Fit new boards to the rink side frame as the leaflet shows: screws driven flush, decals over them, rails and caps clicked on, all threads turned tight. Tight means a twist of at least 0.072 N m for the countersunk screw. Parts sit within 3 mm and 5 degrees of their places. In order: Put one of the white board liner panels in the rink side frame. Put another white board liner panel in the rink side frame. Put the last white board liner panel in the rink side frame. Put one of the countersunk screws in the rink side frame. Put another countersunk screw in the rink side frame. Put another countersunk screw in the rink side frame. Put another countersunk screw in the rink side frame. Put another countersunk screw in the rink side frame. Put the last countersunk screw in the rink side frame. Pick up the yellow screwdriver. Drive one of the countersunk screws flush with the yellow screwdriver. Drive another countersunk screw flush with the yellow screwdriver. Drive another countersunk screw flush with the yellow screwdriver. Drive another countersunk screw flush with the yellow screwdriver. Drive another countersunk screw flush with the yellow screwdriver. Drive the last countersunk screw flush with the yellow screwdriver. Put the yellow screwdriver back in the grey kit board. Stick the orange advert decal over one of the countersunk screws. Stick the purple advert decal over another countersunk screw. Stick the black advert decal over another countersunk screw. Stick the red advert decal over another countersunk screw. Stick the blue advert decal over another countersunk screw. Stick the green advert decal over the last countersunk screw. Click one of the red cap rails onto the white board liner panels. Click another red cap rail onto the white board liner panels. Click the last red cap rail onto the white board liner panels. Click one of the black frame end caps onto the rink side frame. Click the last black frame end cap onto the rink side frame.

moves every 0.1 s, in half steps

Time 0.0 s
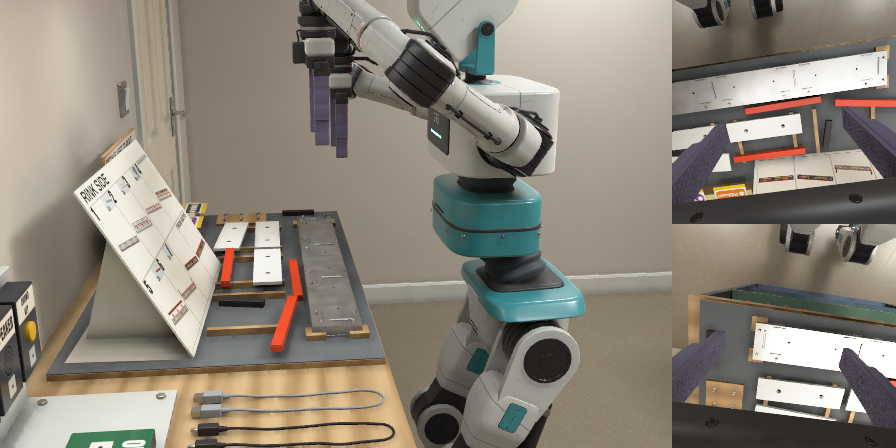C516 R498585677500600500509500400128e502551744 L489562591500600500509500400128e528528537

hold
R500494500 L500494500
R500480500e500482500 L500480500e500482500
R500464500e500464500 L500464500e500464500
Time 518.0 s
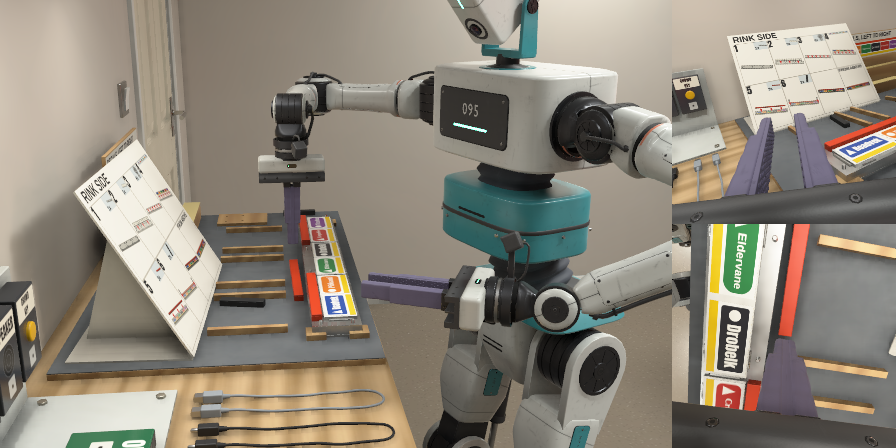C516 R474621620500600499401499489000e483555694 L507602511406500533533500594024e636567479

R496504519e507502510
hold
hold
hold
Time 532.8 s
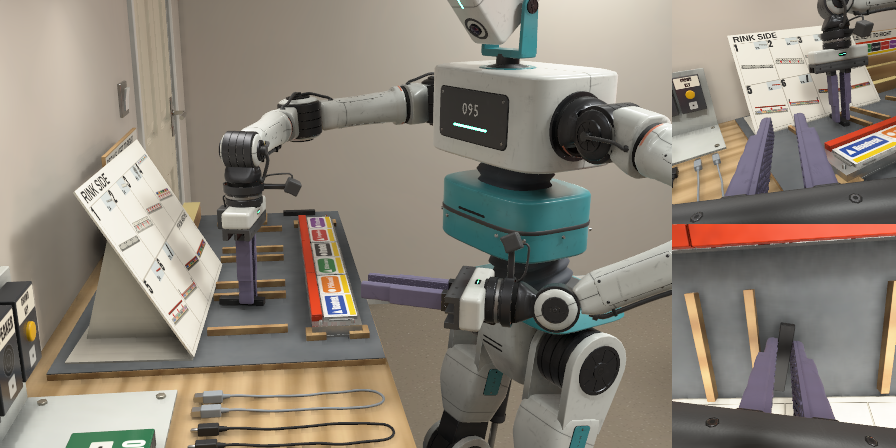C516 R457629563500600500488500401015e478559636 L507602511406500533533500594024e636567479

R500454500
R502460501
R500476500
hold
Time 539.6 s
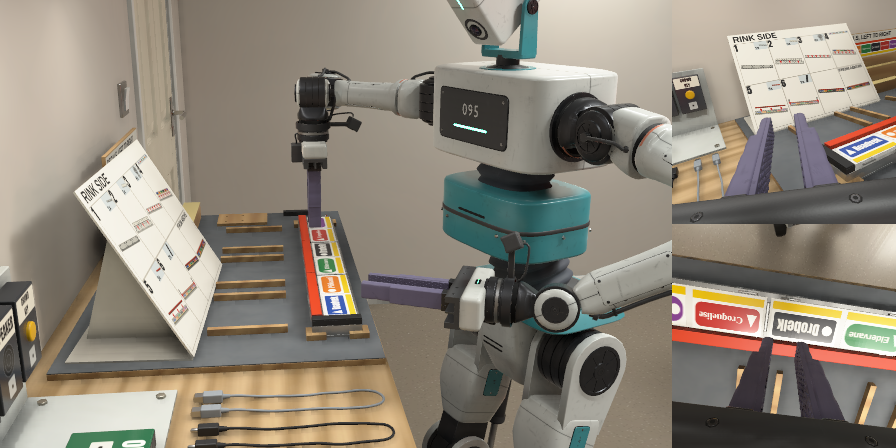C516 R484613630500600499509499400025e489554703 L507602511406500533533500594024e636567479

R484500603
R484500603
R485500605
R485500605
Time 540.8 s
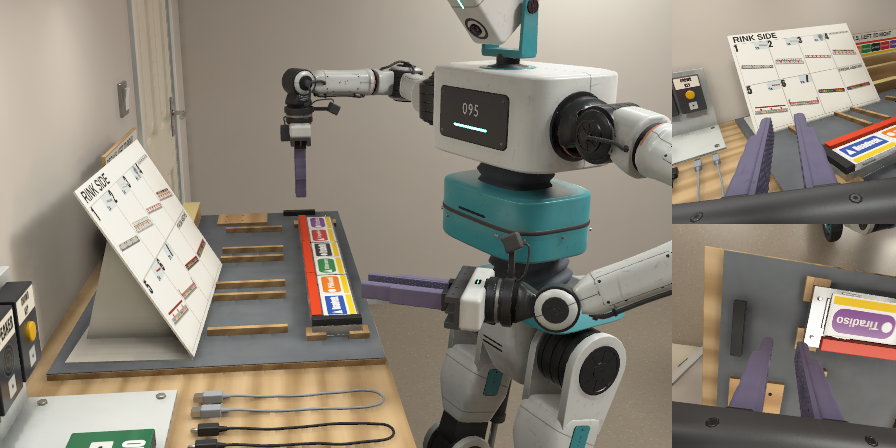C516 R474615698500600499509499400025e539553734 L507602511406500533533500594024e636567479

R487506589501500498500
R489504569e513502502
R494502542e509506501
R497500518
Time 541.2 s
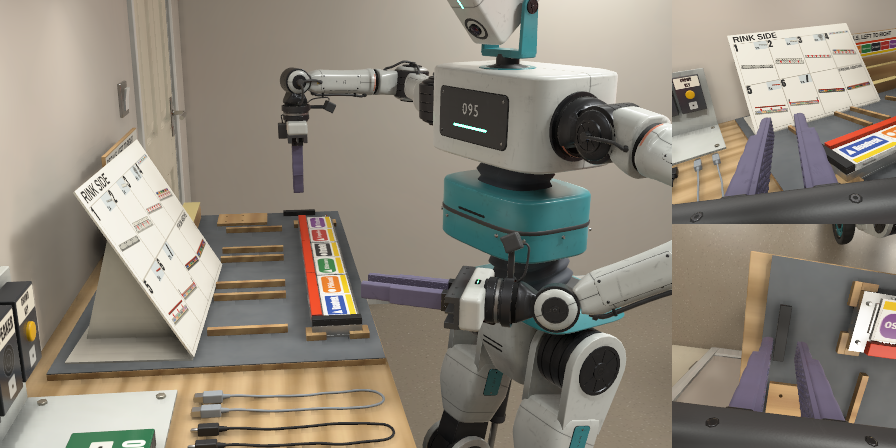C516 R472616711500600499509499400025e543553735 L507602511406500533533500594024e636567479

hold
hold
hold
hold
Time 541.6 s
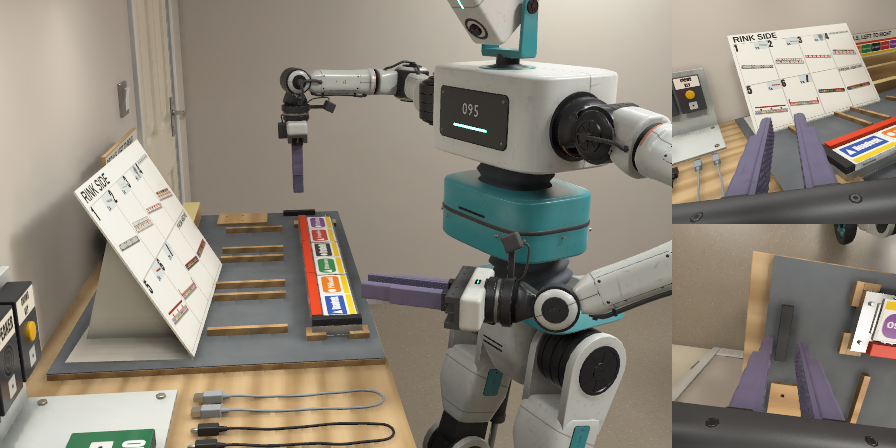C516 R472616711500600499509499400025e543553735 L507602511406500533533500594024e636567479

R500526500
R501550498502500501500
R501552498
R500540500
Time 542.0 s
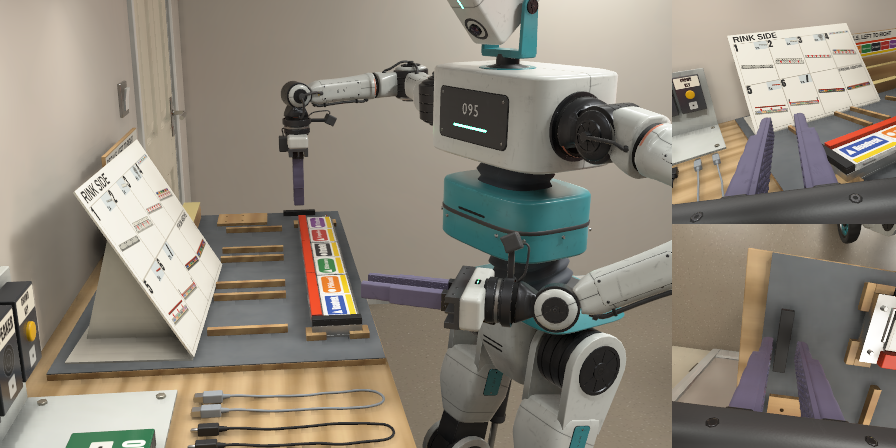C516 R472625711500600500509500400025e543552735 L507602511406500533533500594024e636567479

R500532500
R500528500
R500516500
hold
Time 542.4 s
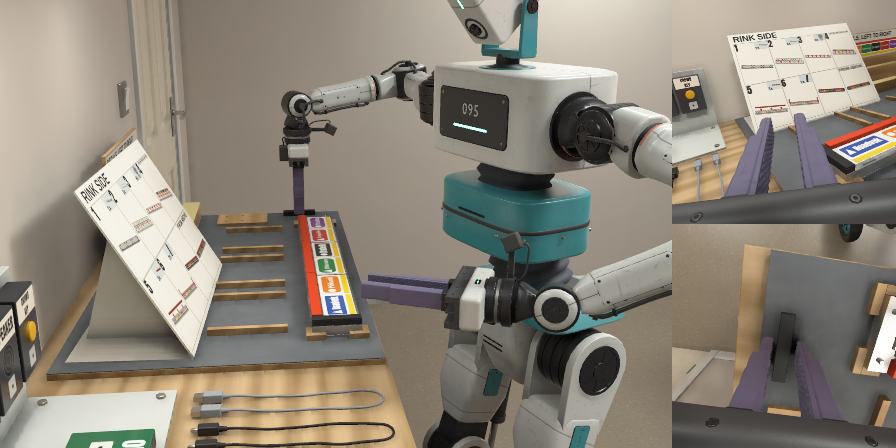C516 R472630711500600500509500400025e543552735 L507602511406500533533500594024e636567479

R500500500
R500500500500500500475
hold
hold
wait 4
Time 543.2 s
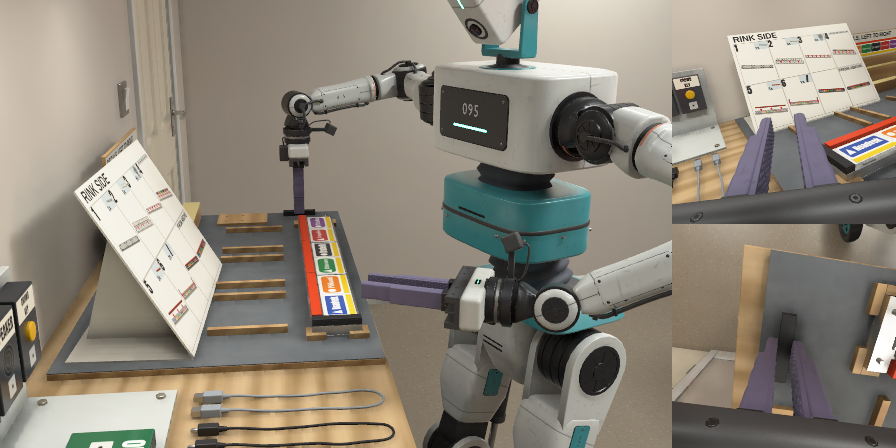C516 R472630711500600500509500400015e543552735 L507602511406500533533500594024e636567479

hold
R500496500
R500478500
R500458500e504504501
R500454500e500508500
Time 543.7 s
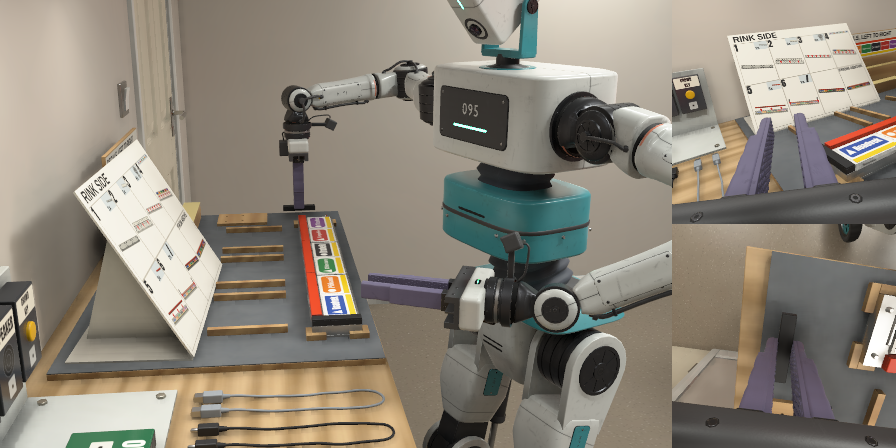C516 R472625711500600500509500400015e544552735 L507602511406500533533500594024e636567479

R500460500
R500478500
hold
hold
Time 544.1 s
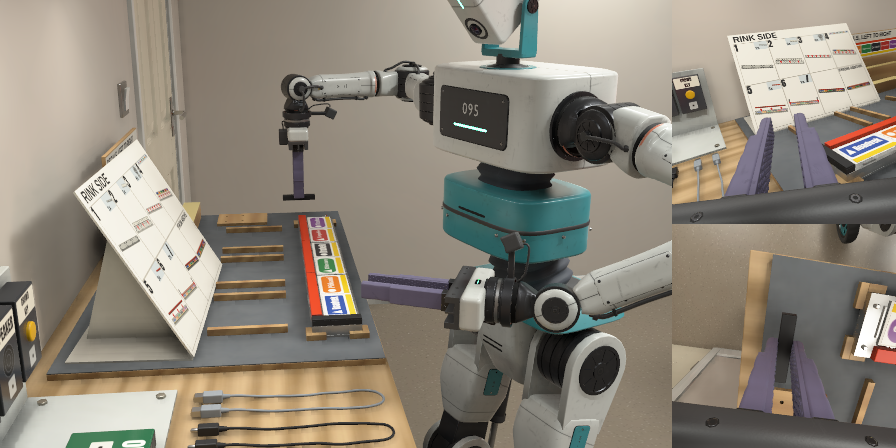C516 R472620711500600500509500400015e544553735 L507602511406500533533500594024e636567479

R507500480
R519500457
R528502438
R532502429
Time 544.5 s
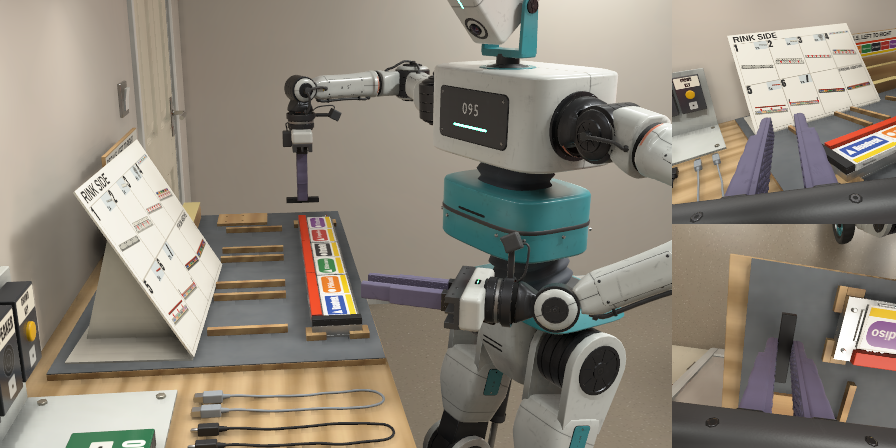C516 R476620703500600501509501400015e544552735 L507602511406500533533500594024e636567479

R532502426e494504501
R530502432e490508500
R523502448
R515502466
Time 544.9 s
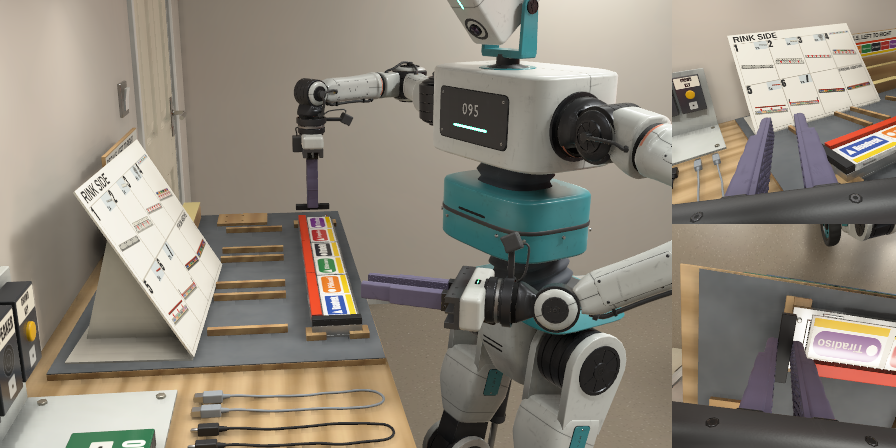C516 R482620689500600501509501400015e542553735 L507602511406500533533500594024e636567479

R507502483
R502500494
hold
hold
hold
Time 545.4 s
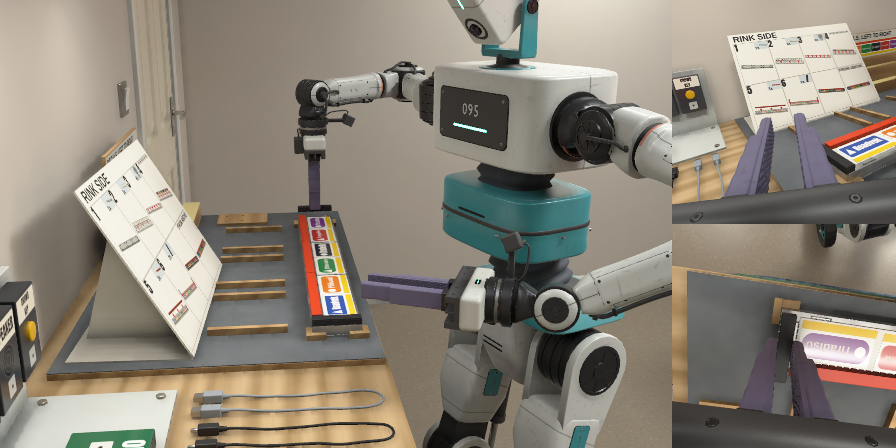C516 R483620687500600500509500400015e541553734 L507602511406500533533500594024e636567479

R500510500
R500520500499502502500
R500522500
R501518498
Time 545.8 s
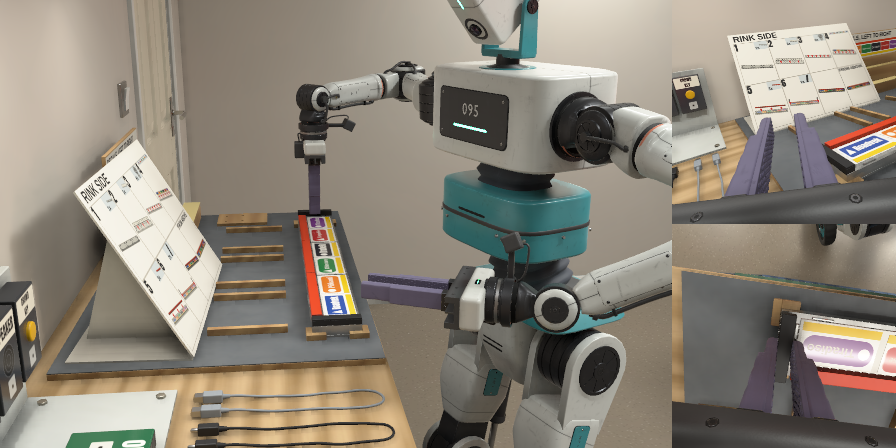C516 R483624687499600500508500400015e541552735 L507602511406500533533500594024e636567479

hold
R500502500
R500502500500500500500
hold
R500504500
R500506500
R500510500
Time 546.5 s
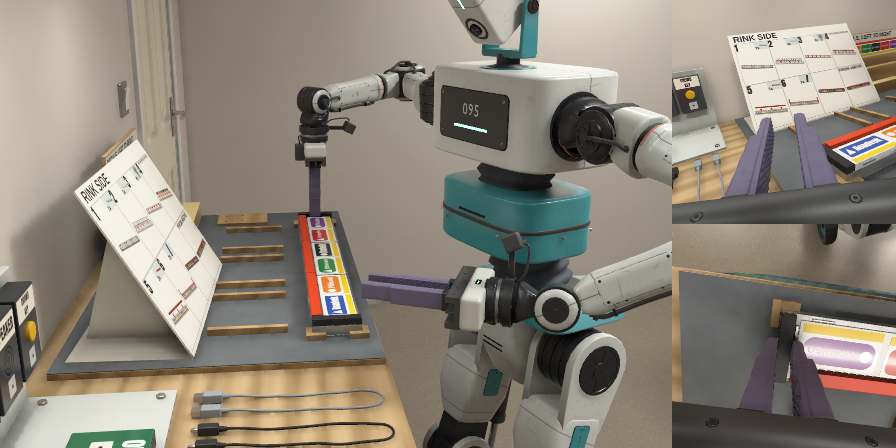C516 R483625687499600500508500400015e541552735 L507602511406500533533500594024e636567479

R500514500
R500516500
R500516500
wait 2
R500506500
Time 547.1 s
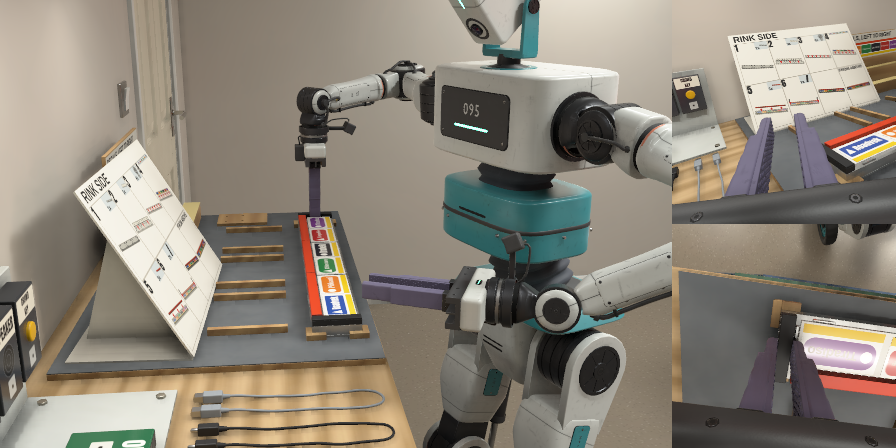C516 R483625687499600500508500400015e541552734 L507602511406500533533500594024e636567479

R500498500
R500496500
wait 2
R500498500
R500500500
hold
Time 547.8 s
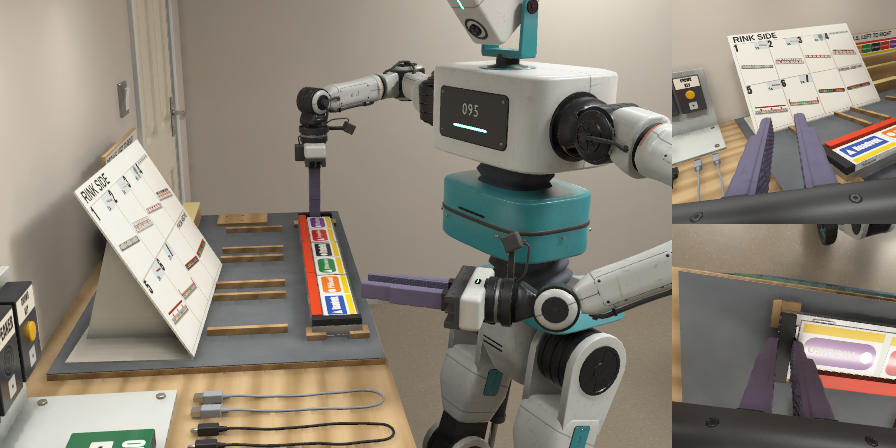C516 R483625687499600500508500400015e541552734 L507602511406500533533500594024e636567479

hold
R500500500500500500514
R500500500500500500510
hold
hold
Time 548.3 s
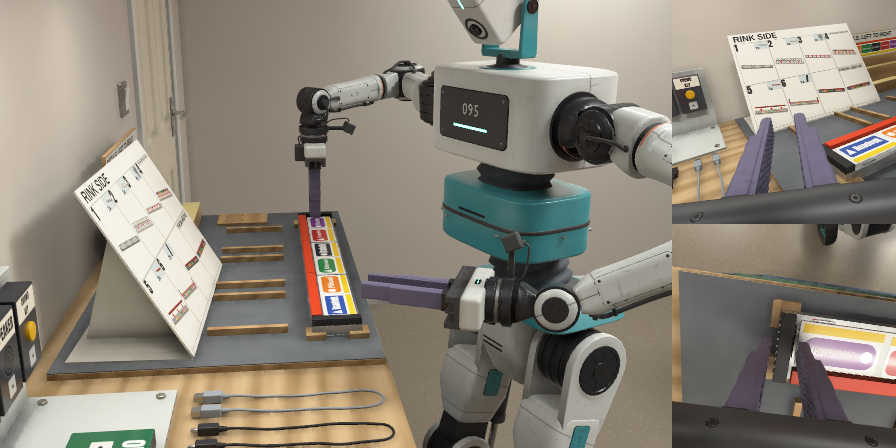C516 R483625687499600500508500400025e541552735 L507602511406500533533500594024e636567479

R503488500
R506466499
R516446502e518506503
R529430504e523510499
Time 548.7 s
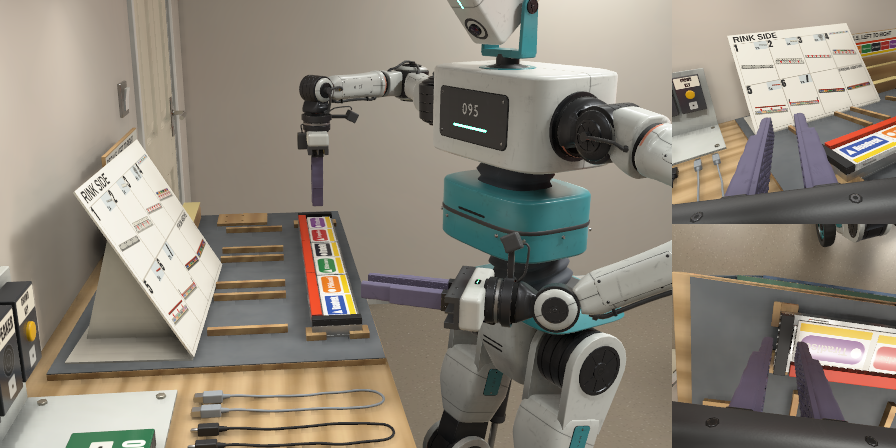C516 R485616687499600500508500400025e543552735 L507602511406500533533500594024e636567479

R538424503500500500519e522512504
R540426502e520504503
R533438502500500497500e514488501 Le500500500
R525454503e511476498
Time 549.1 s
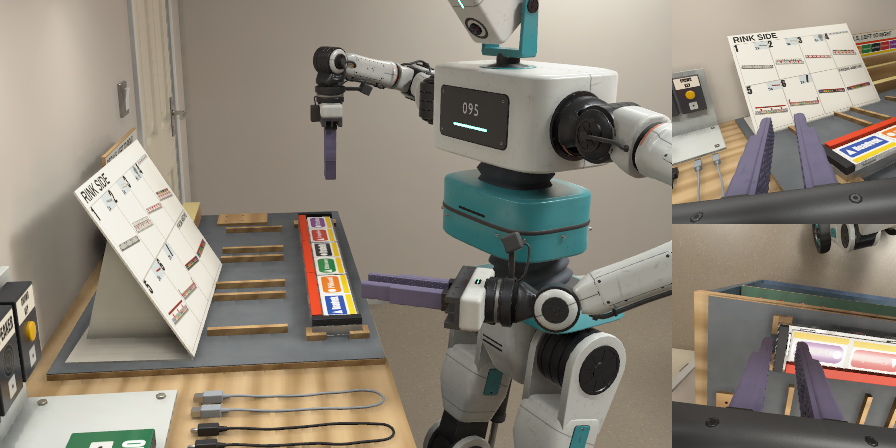C516 R493601688499600500508500400033e549553735 L507602511406500533533500594024e636567479

R514474501e506482499
R506490499
hold
hold
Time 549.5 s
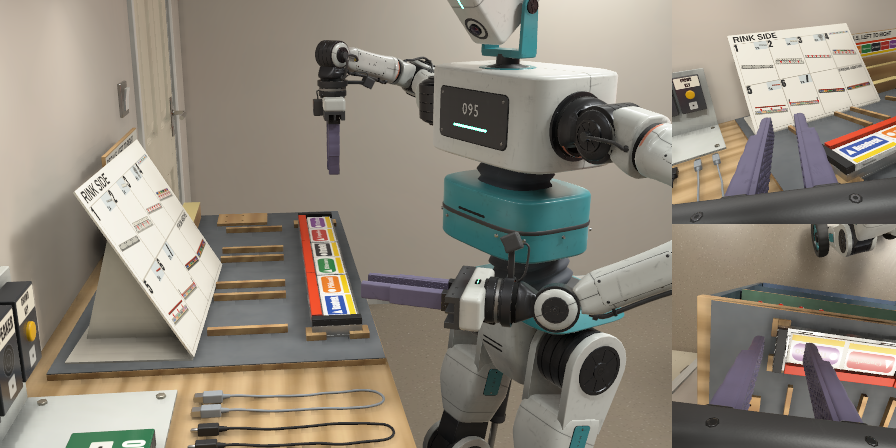C516 R494599688500600500508500400044e550551735 L507602511406500533533500594024e636567479

R500500500
hold
hold
hold
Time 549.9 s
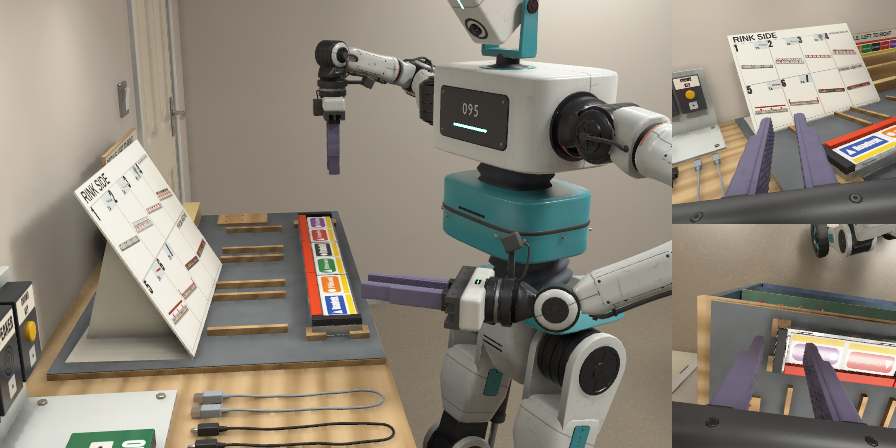C516 R494599688500600500508500400044e550551735 L507602511406500533533500594024e636567479

hold
hold
hold
hold
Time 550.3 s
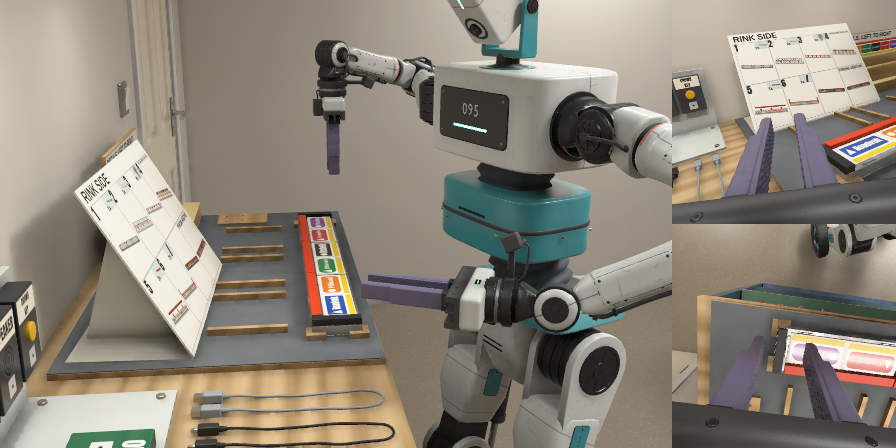C516 R494599688500600500508500400044e550551735 L507602511406500533533500594024e636567479

done
